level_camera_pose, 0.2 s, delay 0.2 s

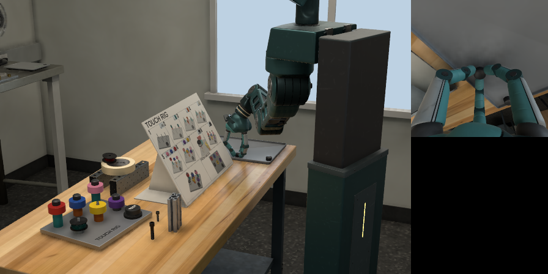R 120 761 2136, 0 100 0, 100 0 -1, 19, tips 0 -17 152, 16 9 151, -15 9 152. Base. Camera 780, 0 31 95, 100 1 0
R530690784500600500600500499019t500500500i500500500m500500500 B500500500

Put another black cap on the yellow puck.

R530684784500600500600500499004t500510496i488492493m511493494
